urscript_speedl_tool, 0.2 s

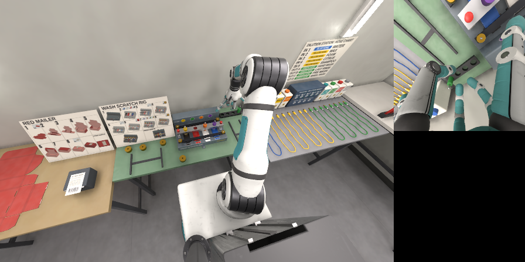R 243 656 688, 7 100 3, -13 -2 99, 34, tips 0 -25 146, 111 -36 131, 15 20 147, -14 20 147, -113 -37 129. Base. Head -14 54. Camera 837, 0 81 58, 100 0 0

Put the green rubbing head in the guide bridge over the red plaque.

speedl(in_tool([-0.162, 0.120, 0.021, 0.00, -0.15, 0.47]), a=5)
rq_move(201)
set_thumb([0.000, 0.000, 0.000])
set_index([0.000, 0.000, 0.000])
set_middle([0.000, 0.000, 0.000])
set_ring([0.000, 0.000, 0.000])
set_little([0.000, 0.000, 0.000])
set_base([0.000, 0.000, 0.00])
set_head([0.00, 0.00])
